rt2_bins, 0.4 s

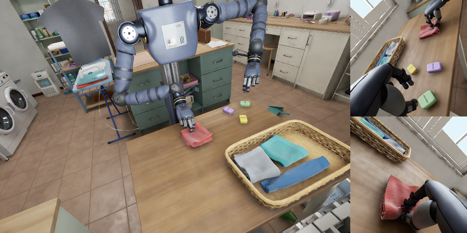R 428 -87 28, 26 -3 -97, 96 -8 26, 3, tips 13 32 125, 23 50 125, 8 50 126, -10 43 56, -22 42 51. L 362 289 108, 6 -6 -100, -71 70 -9, 29, tips 15 -25 124, 24 -69 126, 7 -69 125, -10 -40 66, -22 -39 59. Base. Camera 1017 -300 584, -78 19 -59, 34 93 -15

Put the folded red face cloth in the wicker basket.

0 131 129 141 128 128 128 255 128 128 128 128 128 128 128 128 128 128 128 128 128 128 128 128 128 128 128 128 128 177 128 128 128 128 128 128 128 128 128 128 128 128 128 128 128 128 128 128
